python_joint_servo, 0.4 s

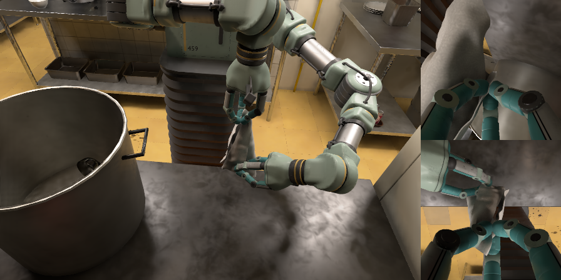R joints 111 -8 -92 68 -107 115 -22, 474 126 303, 0 0 -100, -50 -87 0, 1, tips 0 -6 147, 7 6 147, -8 7 147. L joints 76 41 -87 70 -67 98 24, 499 142 140, -37 -78 -50, 64 18 -75, 0, tips 0 5 148, 8 -6 148, -5 -3 149. Torso joints 447. Camera 960 82 693, -72 -4 -70, -9 100 3
right.servo_j([1.945, -0.137, -1.597, 1.182, -1.870, 2.011, -0.392])
right.gripper.move(0.001)
right.move_thumb(0.000, -0.006, 0.147)
right.move_index(0.007, 0.006, 0.147)
right.move_middle(-0.008, 0.007, 0.147)
left.servo_j([1.332, 0.711, -1.527, 1.217, -1.170, 1.710, 0.415])
left.gripper.move(0.000)
left.move_thumb(0.000, 0.005, 0.148)
left.move_index(0.008, -0.006, 0.148)
left.move_middle(-0.005, -0.003, 0.149)
torso.move(0.447)

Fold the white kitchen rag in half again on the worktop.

right.gripper.move(0.044)
right.move_thumb(0.000, 0.026, 0.124)
right.move_index(-0.028, -0.017, 0.112)
right.move_middle(0.027, -0.016, 0.113)
left.servo_j([1.389, 0.798, -1.546, 1.320, -1.224, 1.664, 0.541])
left.gripper.move(0.053)
left.move_thumb(0.000, -0.029, 0.123)
left.move_index(-0.031, 0.018, 0.110)
left.move_middle(0.035, 0.020, 0.107)
